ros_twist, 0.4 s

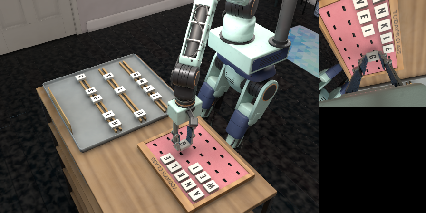R 491 281 81, -1 0 -100, 100 0 -1, 41. Base. Camera 976 943 957, -38 -65 -66, -85 52 -1

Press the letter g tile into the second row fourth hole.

twist: {linear: {x: 0.012, y: 0.093, z: -0.028}, angular: {x: 0.00, y: 0.00, z: 0.00}}
gripper: {position: 0.030}
cmd_vel: {linear: {x: 0.000, y: 0.000}, angular: {z: 0.000}}
